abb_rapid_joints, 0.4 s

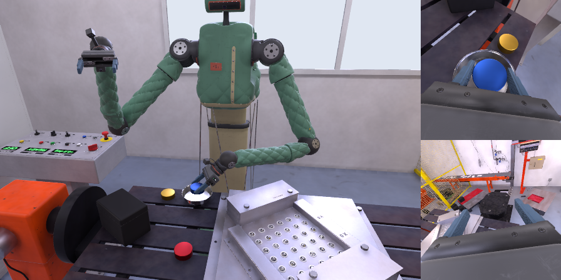R joints 30 36 8 127 -126 77 3, 745 -376 657, 89 38 -27, 40 -92 3, 100. L joints 14 29 -54 113 -141 46 -14, 549 -96 69, 28 -73 -62, -93 -36 0, 69. Torso joints 895. Camera 1592 156 793, -90 -15 -41, -16 99 -2
T_ROB_R: MoveAbsJ [30.1,36.4,7.9,127.4,-126.5,76.7,3.5], vmax, fine, tool0;
T_ROB_R: g_MoveTo 100.3;
T_ROB_L: MoveAbsJ [13.7,28.6,-54.5,113.5,-141.3,46.0,-14.3], vmax, fine, tool0;
T_ROB_L: g_MoveTo 69.2;
Set_torso [895.0];

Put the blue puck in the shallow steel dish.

T_ROB_R: MoveAbsJ [19.3,35.0,12.7,129.9,-127.4,74.8,2.6], vmax, fine, tool0;
T_ROB_R: g_MoveTo 81.9;
T_ROB_L: MoveAbsJ [13.2,28.6,-55.2,110.2,-140.1,42.4,-16.7], vmax, fine, tool0;
T_ROB_L: g_MoveTo 59.2;
